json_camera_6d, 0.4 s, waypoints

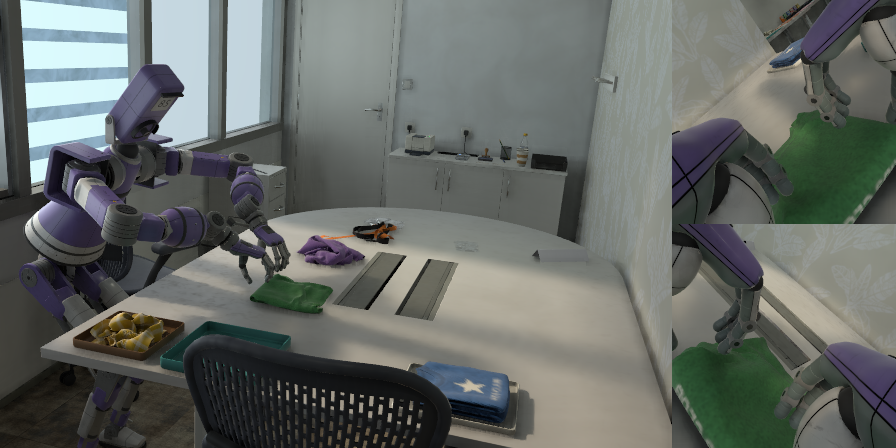R -240 167 2086, 16 95 28, 98 -18 7, 37, tips 15 21 124, 21 73 125, 4 73 125, -12 73 122. L -207 140 2199, 10 99 12, -75 0 66, 37, tips 15 -21 124, 21 -72 126, 4 -73 125, -12 -73 122. Base. Camera 782, 6 -96 -26
{"right": {"position": [-0.240, 0.167, 2.086], "rotation": [-0.120, -0.262, 0.958, 0.981, -0.182, 0.073], "gripper": 0.037, "thumb": [0.015, 0.021, 0.124], "index": [0.021, 0.073, 0.125], "middle": [0.004, 0.073, 0.125], "ring": [-0.012, 0.073, 0.122]}, "left": {"position": [-0.207, 0.140, 2.199], "rotation": [-0.656, 0.158, -0.738, -0.747, -0.002, 0.664], "gripper": 0.037, "thumb": [0.015, -0.021, 0.124], "index": [0.021, -0.072, 0.126], "middle": [0.004, -0.073, 0.125], "ring": [-0.012, -0.073, 0.122]}, "base": [0.000, 0.000, 0.000]}

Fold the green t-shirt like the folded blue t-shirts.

{"right": {"position": [-0.243, 0.215, 2.097], "rotation": [-0.119, -0.262, 0.958, 0.974, -0.220, 0.061], "gripper": 0.037, "thumb": [0.015, 0.020, 0.124], "index": [0.021, 0.073, 0.125], "middle": [0.004, 0.072, 0.125], "ring": [-0.012, 0.073, 0.122]}, "left": {"position": [-0.209, 0.188, 2.211], "rotation": [-0.656, 0.155, -0.738, -0.742, 0.042, 0.669], "gripper": 0.038, "thumb": [0.015, -0.020, 0.124], "index": [0.021, -0.072, 0.126], "middle": [0.004, -0.073, 0.125], "ring": [-0.012, -0.072, 0.122]}, "base": [0.000, 0.000, 0.000]}
